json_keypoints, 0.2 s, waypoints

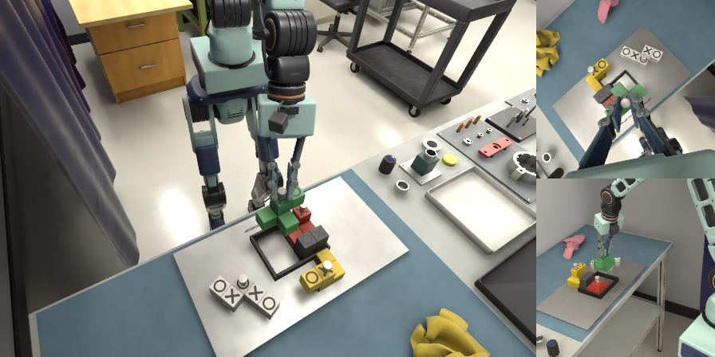R 590 -59 1060, 33 -10 -94, -29 -96 0, 17. Camera 929 -238 1546, -59 26 -77, 35 94 4
{"arm": {"points": [549.4, -47.0, 1172.7, 594.8, -41.0, 1060.2, 584.2, -76.6, 1060.2]}}

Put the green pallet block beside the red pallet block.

{"arm": {"points": [548.8, -50.9, 1160.9, 592.0, -52.6, 1048.5, 585.9, -73.0, 1048.4]}}
